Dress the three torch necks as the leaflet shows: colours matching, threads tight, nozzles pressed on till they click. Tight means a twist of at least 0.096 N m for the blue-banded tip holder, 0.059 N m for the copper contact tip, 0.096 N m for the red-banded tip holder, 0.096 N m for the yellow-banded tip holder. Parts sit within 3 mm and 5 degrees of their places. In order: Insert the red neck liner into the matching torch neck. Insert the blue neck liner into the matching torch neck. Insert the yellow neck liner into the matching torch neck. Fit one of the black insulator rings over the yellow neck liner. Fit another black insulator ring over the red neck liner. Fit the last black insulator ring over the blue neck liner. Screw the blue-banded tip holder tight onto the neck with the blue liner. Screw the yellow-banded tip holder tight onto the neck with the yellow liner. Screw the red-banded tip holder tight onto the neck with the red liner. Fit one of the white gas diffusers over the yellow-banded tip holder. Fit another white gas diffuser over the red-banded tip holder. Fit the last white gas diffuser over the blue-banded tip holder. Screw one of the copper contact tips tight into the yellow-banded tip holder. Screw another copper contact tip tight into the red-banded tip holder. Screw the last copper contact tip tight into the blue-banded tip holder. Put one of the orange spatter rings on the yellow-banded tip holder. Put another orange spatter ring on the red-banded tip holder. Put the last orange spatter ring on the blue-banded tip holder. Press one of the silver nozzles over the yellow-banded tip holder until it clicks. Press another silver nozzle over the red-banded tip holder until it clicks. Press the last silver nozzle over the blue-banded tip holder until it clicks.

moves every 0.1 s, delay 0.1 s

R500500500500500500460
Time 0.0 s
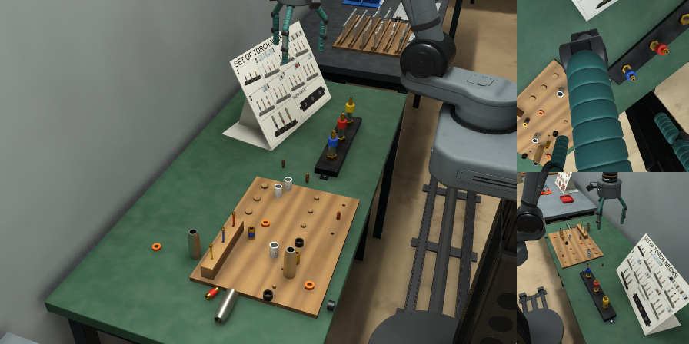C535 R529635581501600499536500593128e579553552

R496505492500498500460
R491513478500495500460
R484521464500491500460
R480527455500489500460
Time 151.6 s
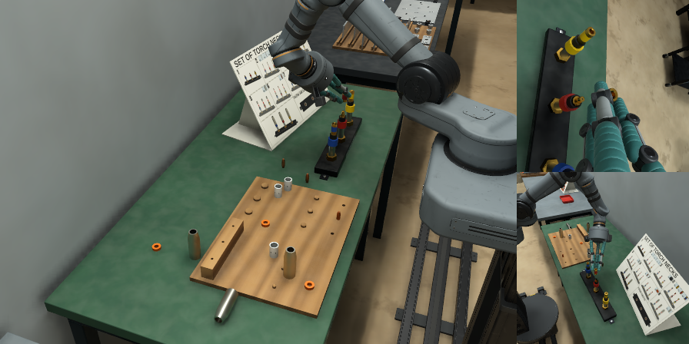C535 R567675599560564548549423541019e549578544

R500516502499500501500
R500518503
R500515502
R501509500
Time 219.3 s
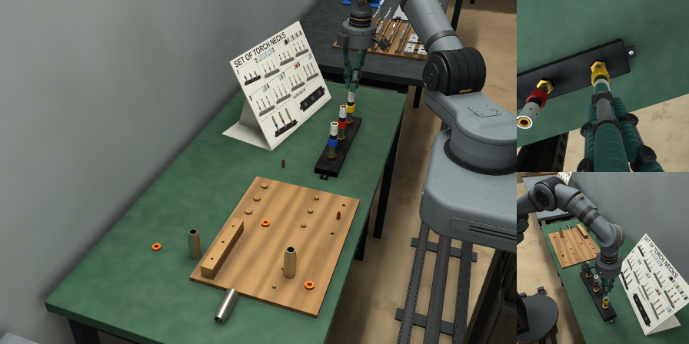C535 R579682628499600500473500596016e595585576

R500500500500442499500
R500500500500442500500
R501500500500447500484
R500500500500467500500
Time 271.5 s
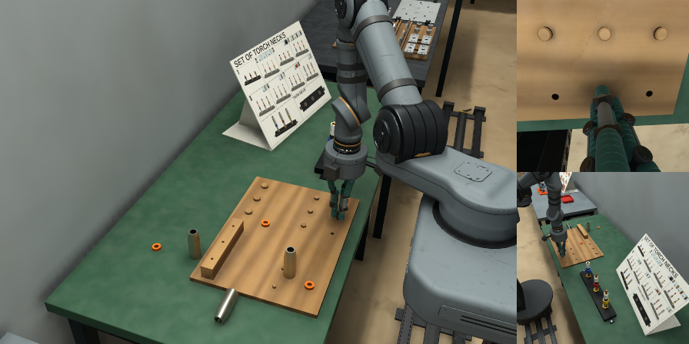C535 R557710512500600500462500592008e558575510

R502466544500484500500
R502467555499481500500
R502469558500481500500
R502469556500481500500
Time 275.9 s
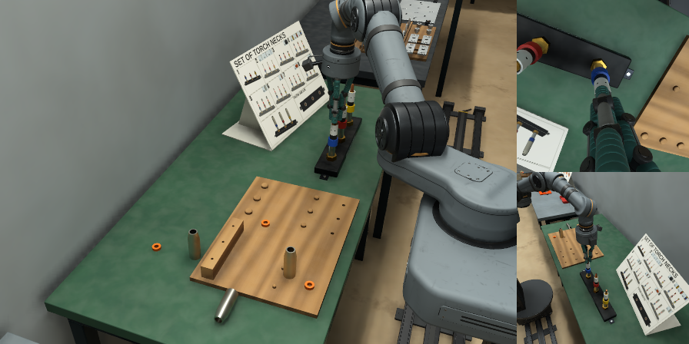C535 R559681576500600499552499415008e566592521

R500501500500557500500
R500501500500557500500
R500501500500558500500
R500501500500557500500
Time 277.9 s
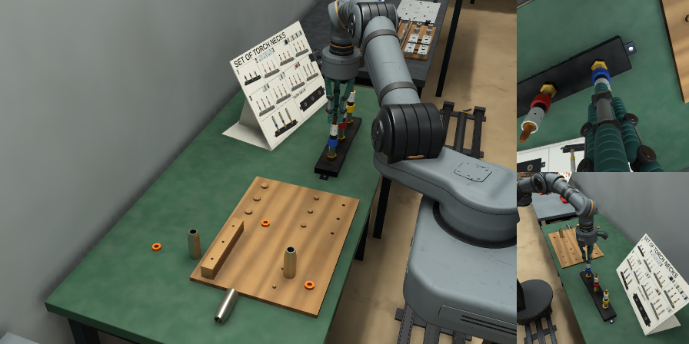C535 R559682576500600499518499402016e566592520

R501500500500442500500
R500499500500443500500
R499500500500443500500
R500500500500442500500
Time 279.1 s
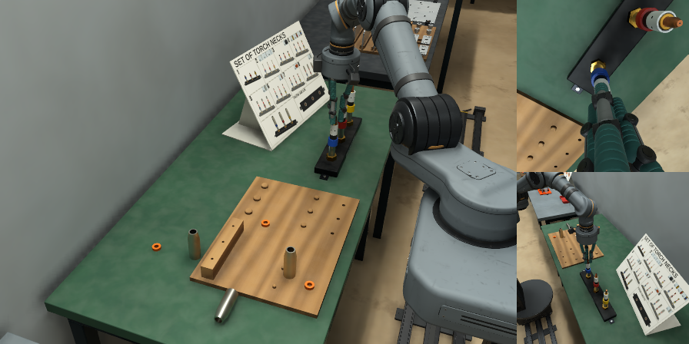C535 R559682577500600500532500595016e570585523

R500500500499442500500
R500500500500443500500
R500500500500443500500
R500500500500443500500
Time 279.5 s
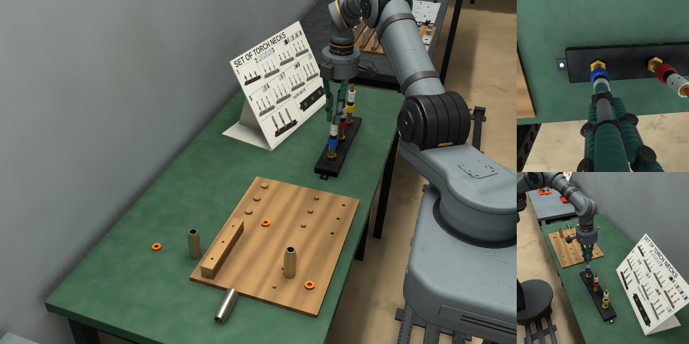C535 R559682577500600499447501585016e572584524

R500500500500447500484
R500500500500467500500
R500500500500488500500
hold
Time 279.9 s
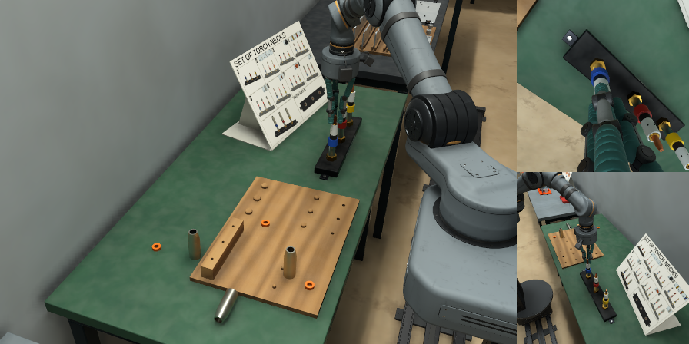C535 R559682576500600500407500538010e573584525

hold
hold
hold
hold
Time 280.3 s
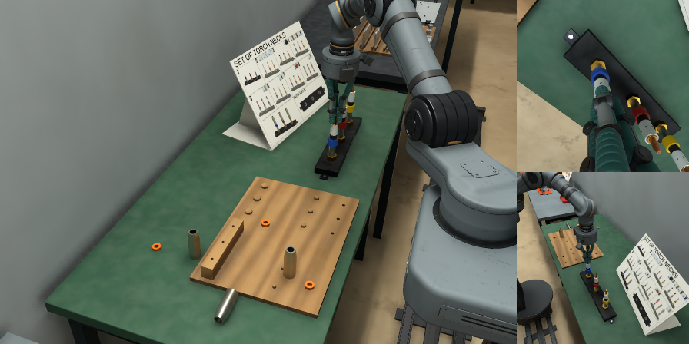C535 R559682576500600500407500537009e574584525

R500499500500524500500
R500499500500549501500
R500500500500557500500
R500500500500557500500
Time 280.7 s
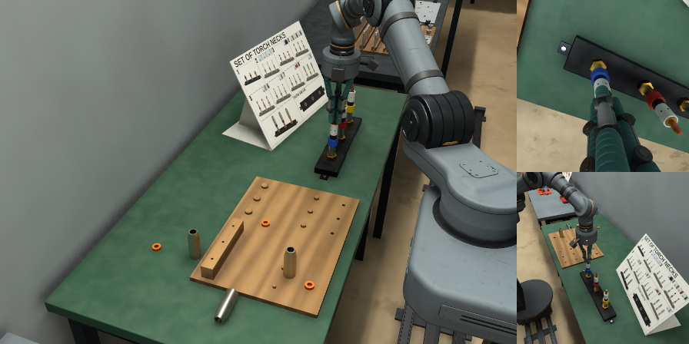C535 R559682576500600499443501582009e572584524

R500500500500557500500e493504497
R500499500500557500500
R500499500500557500500
R500499500500558500500
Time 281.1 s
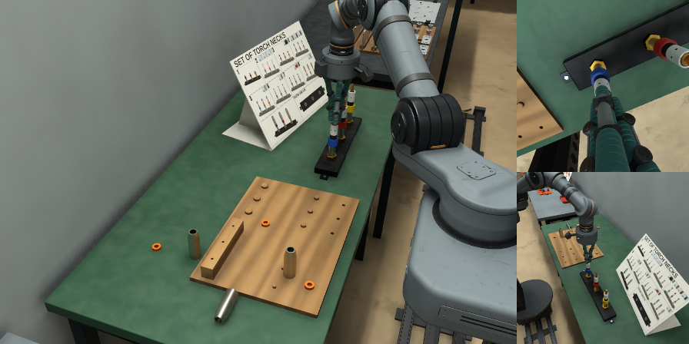C535 R559682576500600499526501596009e570586523

R500499500500558500500
R500499500500557500500
R500499500501557500500
R500499500501558500500
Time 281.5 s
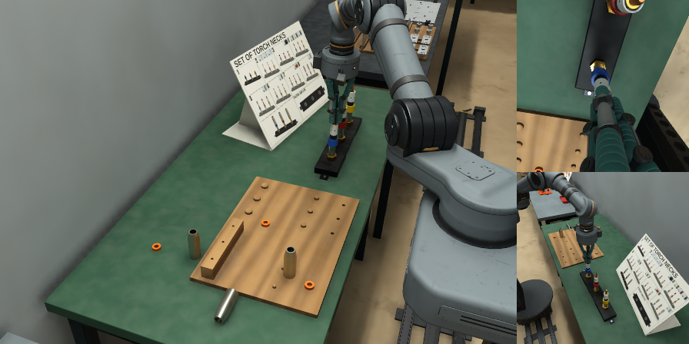C535 R559682576500600499591500541008e568588522

R500499500500557500500
R500499500500557500500
R500499500501557500500
R500499500501558500500
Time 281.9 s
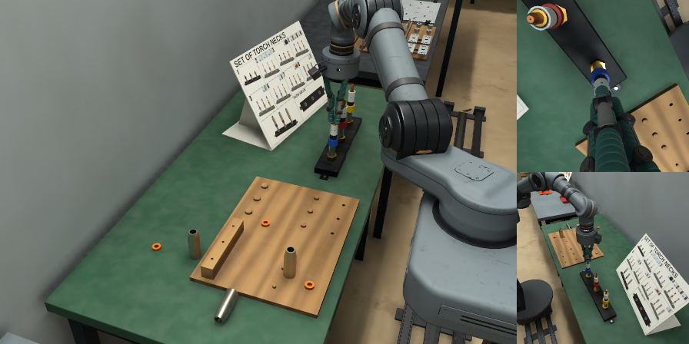C535 R559682576500600499590500457008e567590521

R500499500500558500500
R500499500500557500500
R500499500501557500500
R500499500501558500500
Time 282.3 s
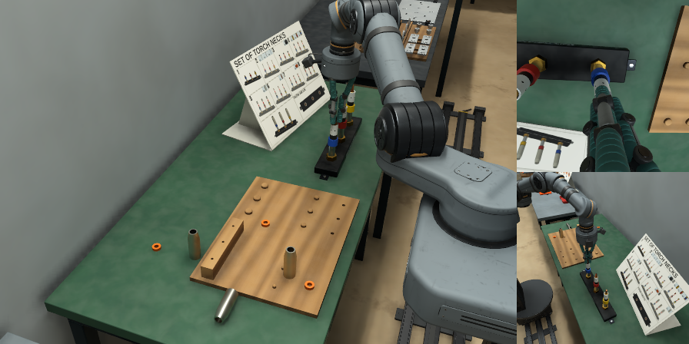C535 R559682576500600499524499403009e566593520

R500499500500557500500
R500499500500557500500e496513498
R501499500500558500500
R500499500500558499500
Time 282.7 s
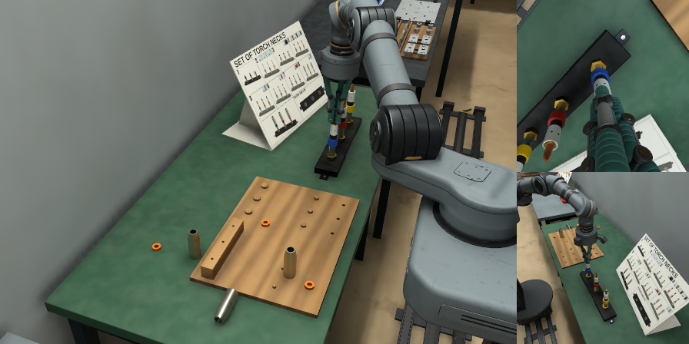C535 R559682576499600499440499420008e565597519

R501499500500557499500
R501499500500553500510
R501499500501533500507
R500500500
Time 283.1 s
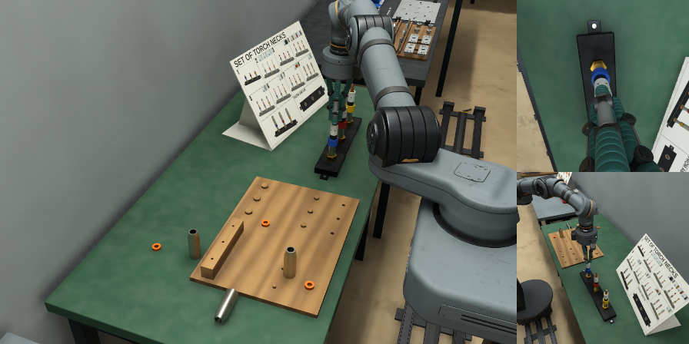C535 R559682577500600500402499479015e564600519

hold
R500501500499496500500
R501500500499476500500
R500500500500453500500
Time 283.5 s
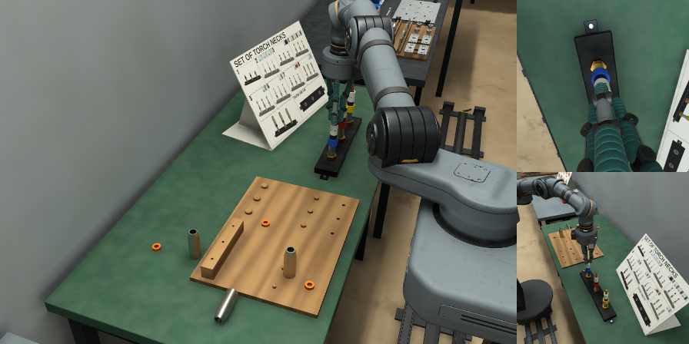C535 R559682577500600499406499465016e564600519

R500500500500444500500
R499500499500442500500
R500500500500442500500
R500500500500442500500
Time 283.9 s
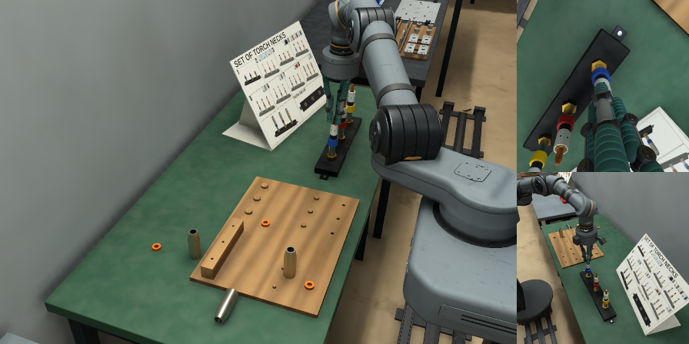C535 R559682576500600499467499406016e565595520

R500500500500443500500
R500500500500443501500
R500500500500443501500
R500500500500443500500
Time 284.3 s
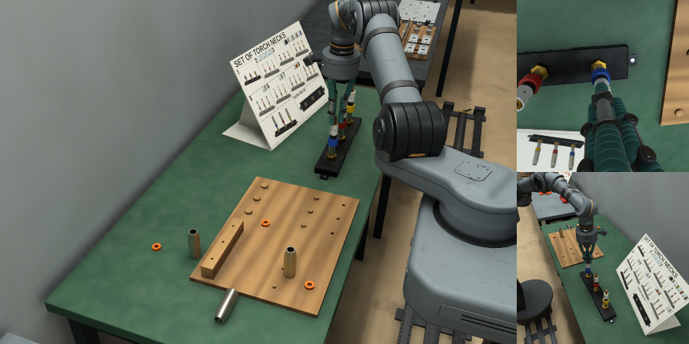C535 R559682576500600499551500414016e566592521

R499499500500442500500
R500500500500443500500
R501500500500443500500
R500500500500442500500
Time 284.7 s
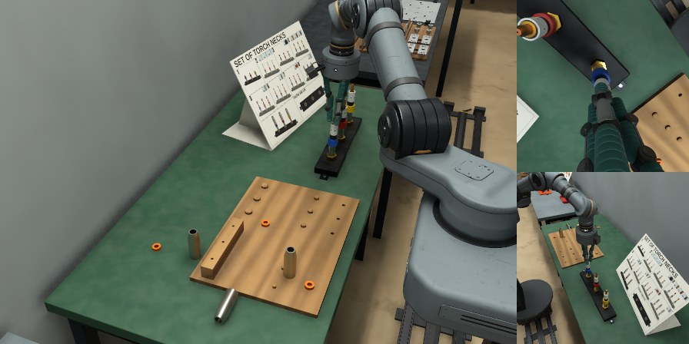C535 R559682577500600500599500484016e567588522

R500500500499443500500
R500500500499443500500
R500500500500443500500
R500500500500443500500
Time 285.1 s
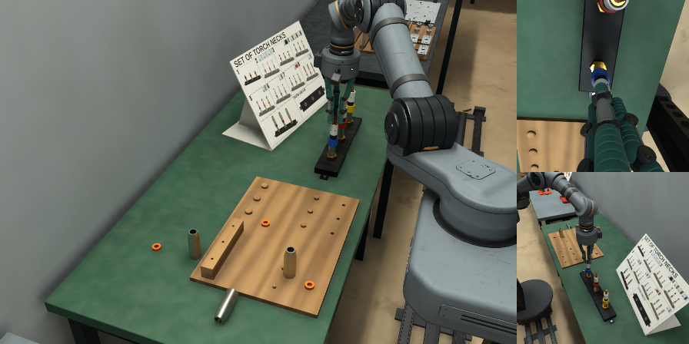C535 R559682577500600499575500566016e569586523

R500500500500442500500
R500500500500442500500
R500500500499443500500
R500500500500442500500
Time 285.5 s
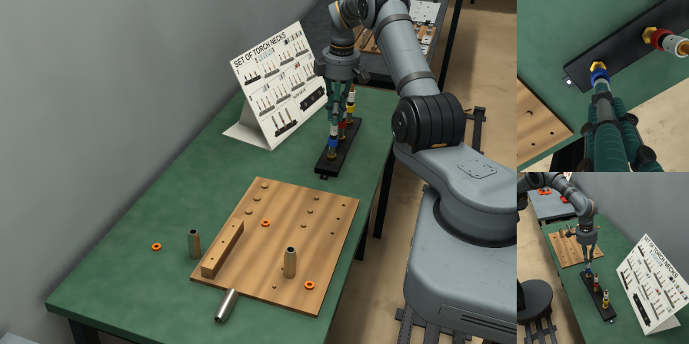C535 R559682577500600499497501600016e571585524

R500500500500442500500
R500500500500443500500
R500500500500443500500
R500500500500446500484
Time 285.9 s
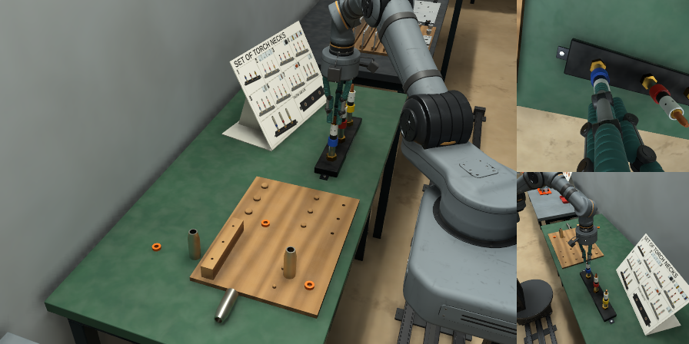C535 R559682576500600500421500561016e573584525

R500499500500467500500
R500500500500489500500
R500500500
hold
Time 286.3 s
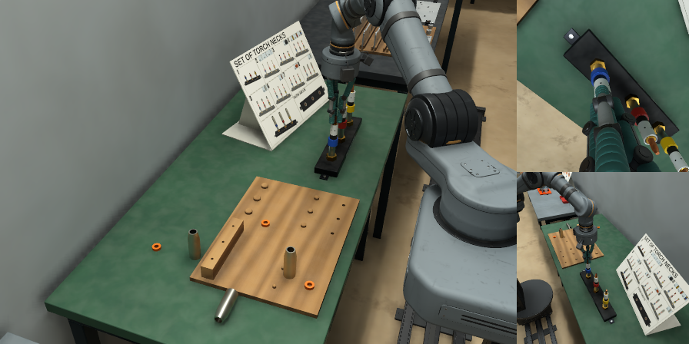C535 R559682576500600500406500535009e574584525

hold
hold
hold
R500500500500524500500
R500500500500549500500
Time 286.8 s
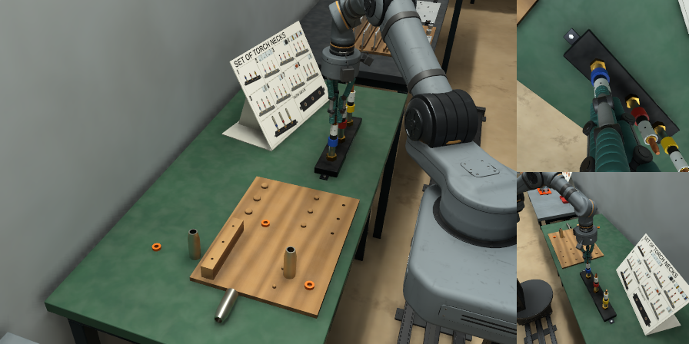C535 R559682576500600500408500540009e573584525

R500500500500558500500
R500500500500558500500
R500500500500557500500
R500500500500557500500e493506498
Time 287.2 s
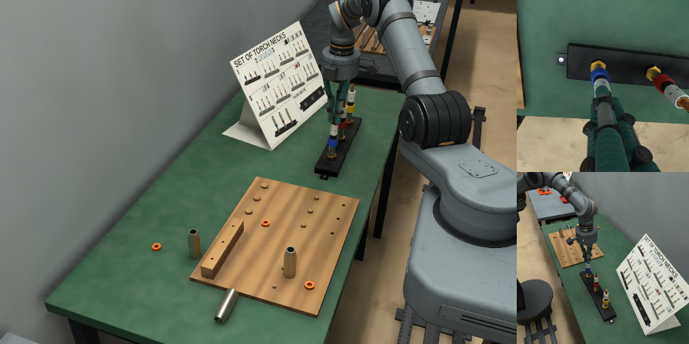C535 R559682576500600500471501596009e571584524

R500500500500558501500
R500500500500557500500
R500500500500557500500
R500500500500558500500
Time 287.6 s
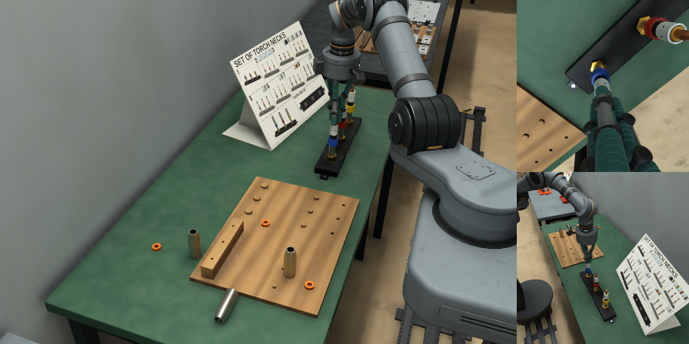C535 R559682576500600499555501584008e569587523

R500500500500558500500
R500500500500557500500
R500500500501557500500
R500500500501557500500
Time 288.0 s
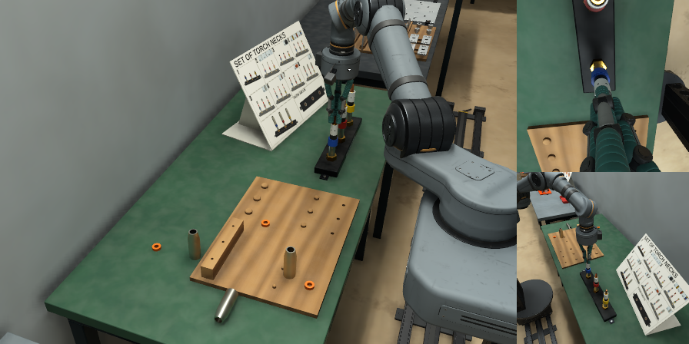C535 R559682576500600499599500511008e568589522

R500500500500558500500
R500500501500558500500
R500500500500558500500
R500500500500557500500
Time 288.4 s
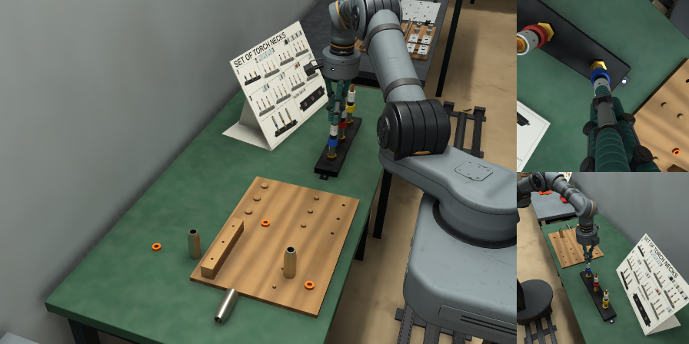C535 R559682576500600499571499430009e567591521

R500500500500557500500
R500500500500557499500
R500500500500558499500
R501500500500558500500e498510496
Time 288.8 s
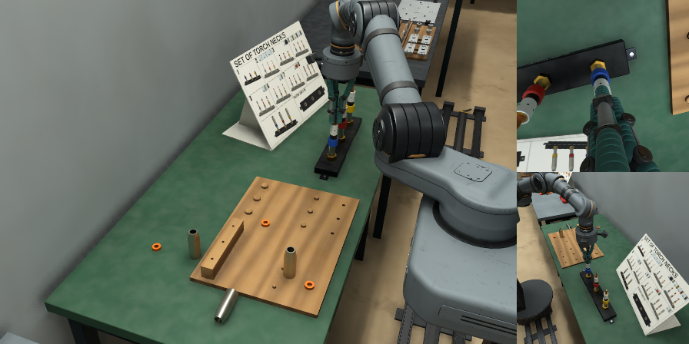C535 R559682576500600499492499400008e565594520

R501500500501557500500
R500500500500557499500
R500500500500558500500
R501500500500554500510
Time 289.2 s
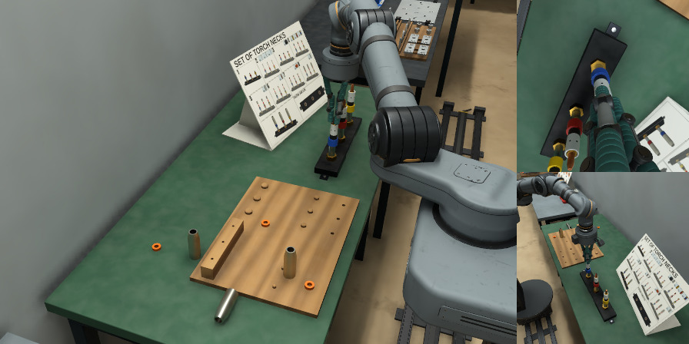C535 R559682576500600499418499443009e564599519

R501500500500533500507
hold
R500500500500501500500
R499500500500496500500
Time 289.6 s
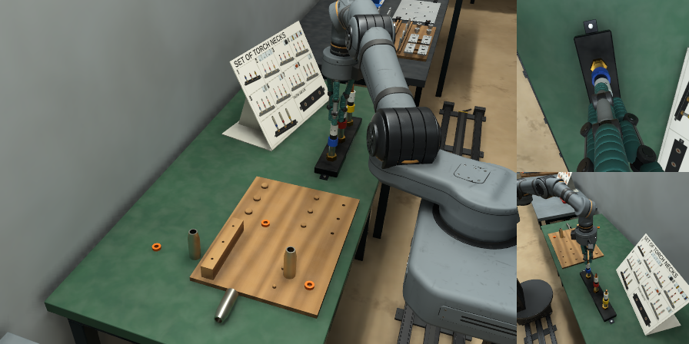C535 R559682577500600499402499480016e564600519

R499500500500478500500
R500500500500459500500
R500500500500451500500
R500500500500450500500
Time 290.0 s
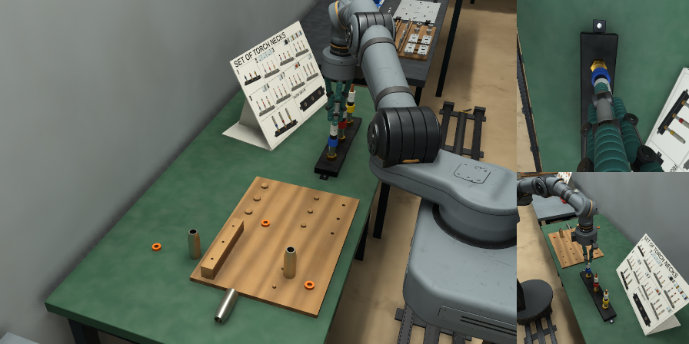C535 R559682576500600499419499442016e565597519

R500500500500449500500
R500500500500449500500
R500500500500449500500
R500500500500449500500
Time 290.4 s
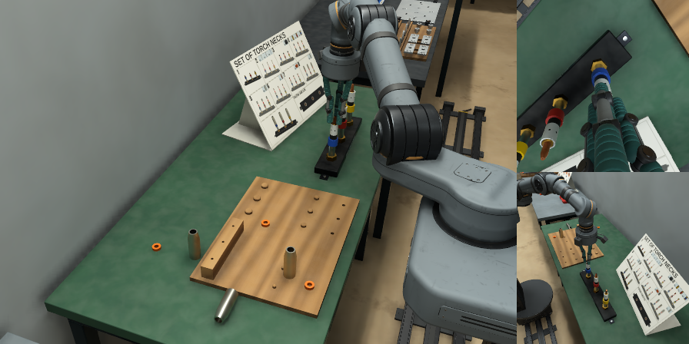C535 R559682576500600499483499401016e566594520

R500499500500449500500e501496501
R500500500500450500500
R499500500500450500500
R500500500500449500500
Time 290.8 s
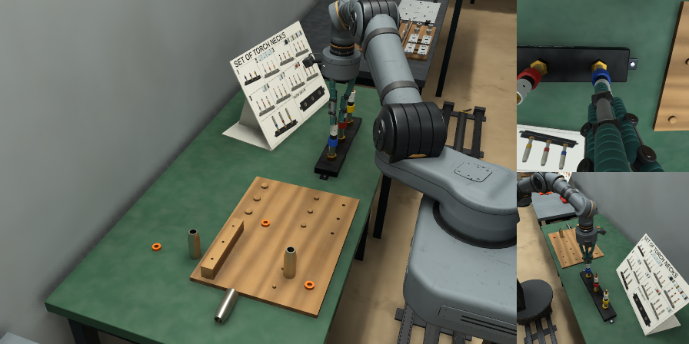C535 R559682576500600499557499418016e566592521

R501500501500449500500
R500500500499449500500
R500500500499449500500
R500500500500453501484
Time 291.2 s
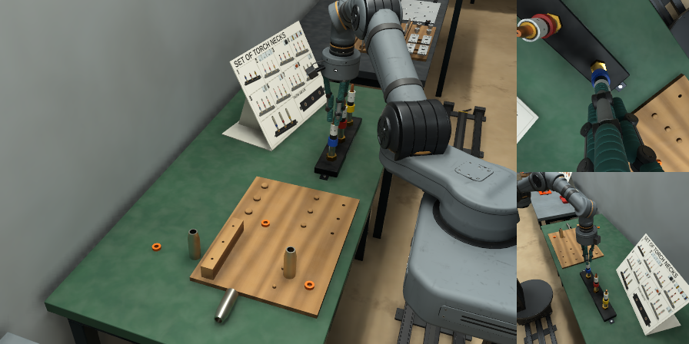C535 R559682577500600499598499482016e567589522

R500500500500471501500
hold
R499500500500499500500
hold
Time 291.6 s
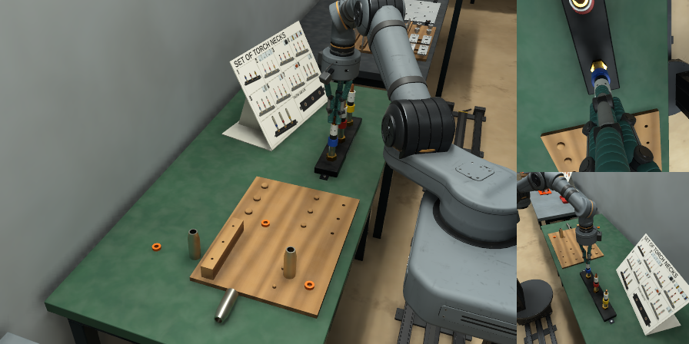C535 R559682576500600499599501517009e568588522

hold
hold
hold
R500500500500522500500
R500500500500545500500
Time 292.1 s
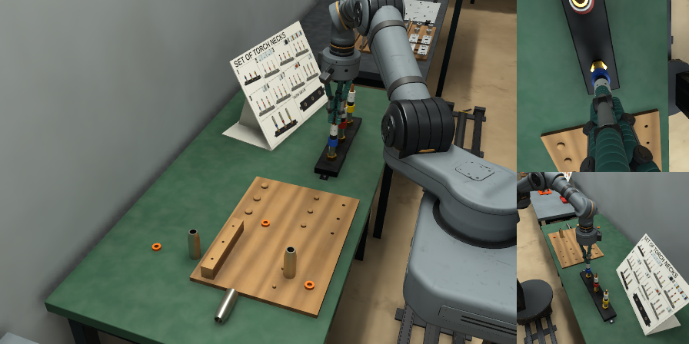C535 R559682576500600499599500513008e568589522

R500500500500553500500
R500500500500552500500
R500500500500552500500
R500500500500553500500
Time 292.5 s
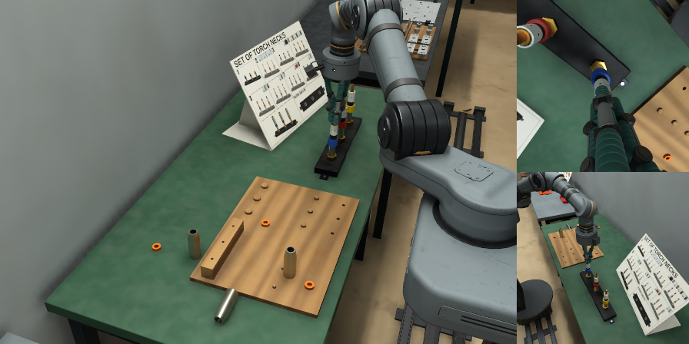C535 R559682576500600499579500438008e567591521

R500500500500553500500
R500500500500550500500
R500500500500538500500
R500500500500526500500
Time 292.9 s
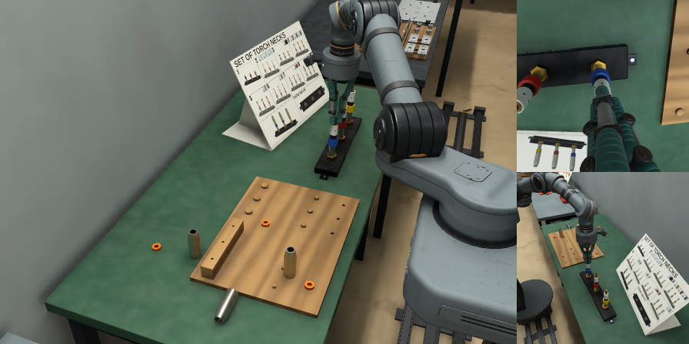C535 R559682576499600499514499401008e566593520

R500500500500520500500
R500500500500519500500e498507498
R500500500500519500500
R500500500500519500500
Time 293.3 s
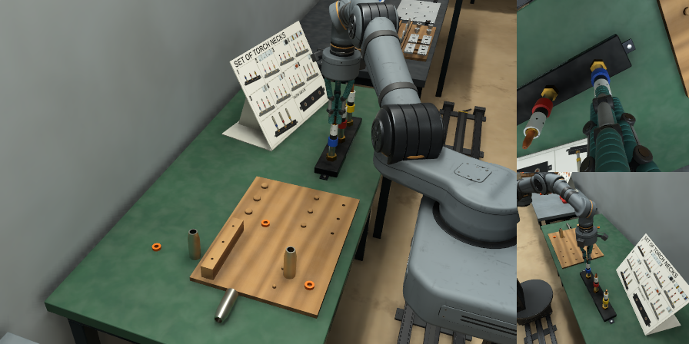C535 R559682576499600499482499402009e565596520

R500500500500514500500
R500500500500509500500
R500500500500507500500
R500500500500506499500
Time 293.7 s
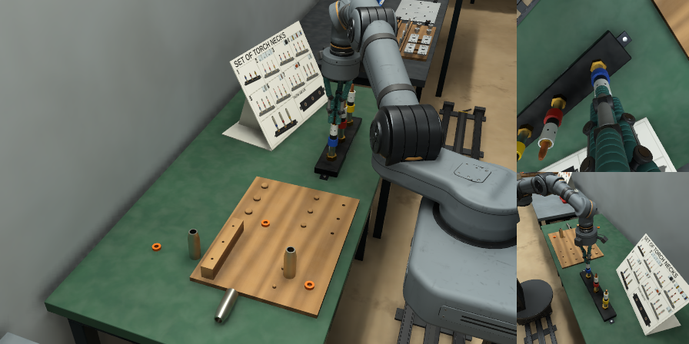C535 R559682576499600499463499407009e565596520

R500500500500506499500
R500500500500506500500
R501500500500507500500
R500500500500507500500
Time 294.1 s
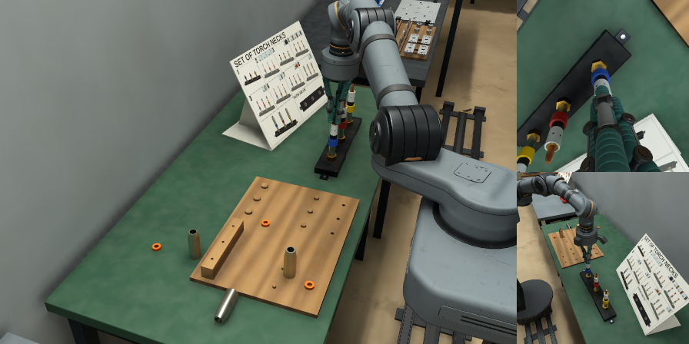C535 R559682576500600499455499411009e565597520

R500500500500506500500
R500500500500506500500
R500500500500507500500
R501500500500507500500
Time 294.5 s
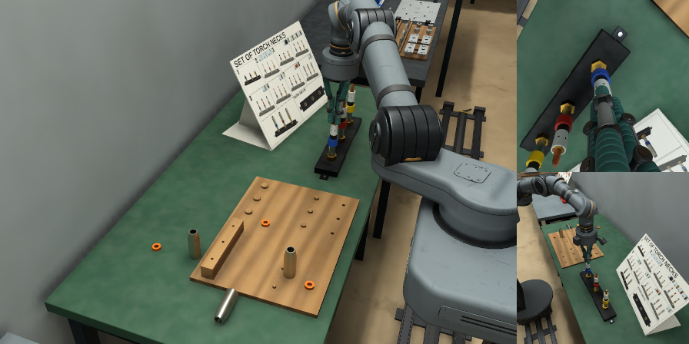C535 R559682576500600499446499416009e565597520

R501500500500507500500
R500500500500507500500
R500500500500506500500
R500500500500506500500
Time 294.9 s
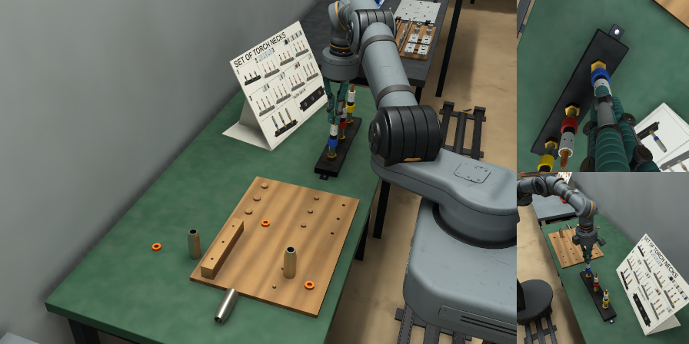C535 R559682576500600499438499422009e565597520

R501500500500507500500
R501500500500508500500
R500500500500512500500
R500500500500516500500
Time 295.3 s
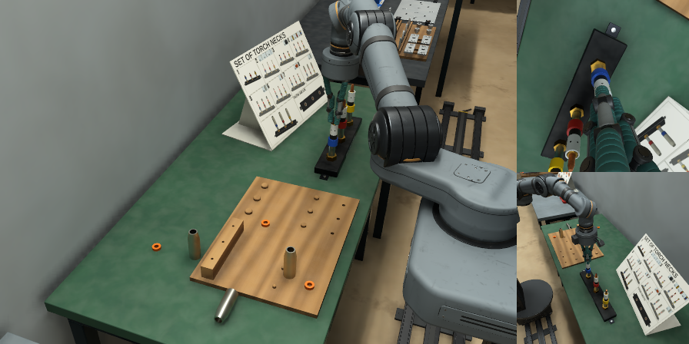C535 R559682576499600499429499430009e565598519

R500500500500495500500
hold
hold
hold
